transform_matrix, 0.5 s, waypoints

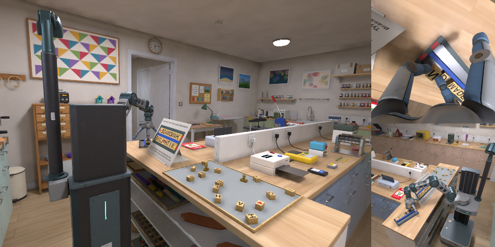R 423 -511 73, -1 1 -100, 93 -37 -1, 20, tips 0 -19 158, 114 0 146, 0 20 158, -114 0 146. Base. Camera -1026 184 417, 79 -60 -13, -60 -80 3
matrix: 0.370 0.929 -0.005 0.423 0.929 -0.370 0.009 -0.511 0.007 -0.008 -1.000 0.073; gripper: 0.020; thumb: 0.000 -0.019 0.158; index: 0.114 0.000 0.146; middle: 0.000 0.020 0.158; ring: -0.114 0.000 0.146
base: 0.000 0.000 0.000

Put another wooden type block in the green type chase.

matrix: 0.396 0.918 0.002 0.425 0.918 -0.396 0.001 -0.515 0.002 0.001 -1.000 0.071; gripper: 0.005; thumb: 0.000 -0.016 0.157; middle: 0.000 0.015 0.156
